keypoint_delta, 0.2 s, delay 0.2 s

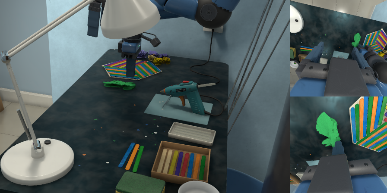R -24 487 1176, -1 100 -1, 20 1 98, 0. L -118 277 1008, -11 99 4, 22 -2 98, 94. Camera 534, 3 44 90, 100 -6 0

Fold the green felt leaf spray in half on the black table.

R496500488494499468507500531 L499500500
